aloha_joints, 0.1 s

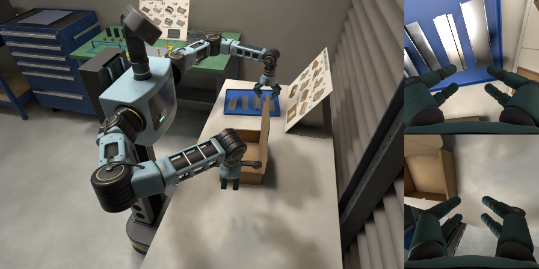R joints 116 59 -110 111 -65 79 -53, 434 -190 978, -5 25 -97, 18 -95 -26, 36, tips 18 -26 131, 19 26 131, -19 26 131, -19 -26 131. L joints 82 76 -86 87 -91 86 8, 464 465 878, -1 -1 -100, 100 -6 -1, 46, tips 18 31 117, 19 -31 118, -19 -31 118, -19 31 117. Torso joints 646. Base. Camera 559 -737 1687, -27 69 -67, 95 32 -6
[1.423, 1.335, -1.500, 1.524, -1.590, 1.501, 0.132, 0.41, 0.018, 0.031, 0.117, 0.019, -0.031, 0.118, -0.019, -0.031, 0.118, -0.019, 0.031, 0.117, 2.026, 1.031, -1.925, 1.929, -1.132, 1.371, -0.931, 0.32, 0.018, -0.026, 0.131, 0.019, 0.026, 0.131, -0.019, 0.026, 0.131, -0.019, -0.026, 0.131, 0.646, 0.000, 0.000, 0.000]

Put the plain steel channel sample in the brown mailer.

[1.399, 1.271, -1.504, 1.326, -1.601, 1.462, 0.251, 0.43, 0.018, 0.033, 0.116, 0.019, -0.033, 0.116, -0.019, -0.033, 0.116, -0.019, 0.033, 0.117, 2.026, 1.031, -1.925, 1.929, -1.132, 1.372, -0.931, 0.32, 0.018, -0.026, 0.131, 0.019, 0.026, 0.131, -0.019, 0.026, 0.131, -0.019, -0.026, 0.131, 0.646, 0.000, 0.000, 0.000]
